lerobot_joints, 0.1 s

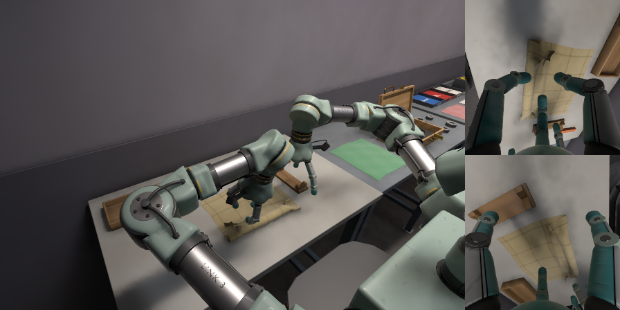R joints 106 35 -88 103 -116 121 81, 476 -156 90, 0 0 -100, -59 81 0, 142, tips 0 -83 146, 71 41 147, -71 41 146. L joints 101 22 -79 116 -136 127 87, 449 56 89, 27 3 -96, 75 62 23, 44, tips 0 30 146, 26 -15 147, -26 -15 146. Torso joints 252. Base. Camera 47 394 618, 68 -48 -55, -56 -83 2
{"right_j1.pos": 105.5, "right_j2.pos": 35.0, "right_j3.pos": -87.8, "right_j4.pos": 102.6, "right_j5.pos": -116.4, "right_j6.pos": 120.7, "right_j7.pos": 81.2, "right_grip.pos": 100, "right_thumb_x.pos": 0.0, "right_thumb_y.pos": -82.6, "right_thumb_z.pos": 146.2, "right_index_x.pos": 71.5, "right_index_y.pos": 41.0, "right_index_z.pos": 146.5, "right_middle_x.pos": -70.8, "right_middle_y.pos": 40.7, "right_middle_z.pos": 146.3, "left_j1.pos": 100.9, "left_j2.pos": 21.7, "left_j3.pos": -79.2, "left_j4.pos": 116.3, "left_j5.pos": -135.6, "left_j6.pos": 127.3, "left_j7.pos": 87.2, "left_grip.pos": 31, "left_thumb_x.pos": 0.0, "left_thumb_y.pos": 30.2, "left_thumb_z.pos": 146.4, "left_index_x.pos": 25.9, "left_index_y.pos": -15.1, "left_index_z.pos": 146.7, "left_middle_x.pos": -25.9, "left_middle_y.pos": -15.3, "left_middle_z.pos": 146.4, "t1.pos": 252.2, "forward.pos": 0.0, "left.pos": 0.0, "turn_left.pos": 0.0}

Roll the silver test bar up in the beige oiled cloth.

{"right_j1.pos": 106.6, "right_j2.pos": 35.5, "right_j3.pos": -89.2, "right_j4.pos": 101.1, "right_j5.pos": -116.3, "right_j6.pos": 120.7, "right_j7.pos": 76.0, "right_grip.pos": 100, "right_thumb_x.pos": 0.0, "right_thumb_y.pos": -83.3, "right_thumb_z.pos": 146.1, "right_index_x.pos": 71.4, "right_index_y.pos": 40.8, "right_index_z.pos": 146.6, "right_middle_x.pos": -70.7, "right_middle_y.pos": 40.8, "right_middle_z.pos": 146.4, "left_j1.pos": 102.2, "left_j2.pos": 19.9, "left_j3.pos": -80.6, "left_j4.pos": 120.3, "left_j5.pos": -138.7, "left_j6.pos": 126.1, "left_j7.pos": 87.5, "left_grip.pos": 31, "left_thumb_x.pos": 0.0, "left_thumb_y.pos": 30.6, "left_thumb_z.pos": 146.4, "left_index_x.pos": 25.7, "left_index_y.pos": -15.2, "left_index_z.pos": 146.7, "left_middle_x.pos": -25.9, "left_middle_y.pos": -15.5, "left_middle_z.pos": 146.4, "t1.pos": 252.2, "forward.pos": -0.1, "left.pos": -0.2, "turn_left.pos": 0.0}
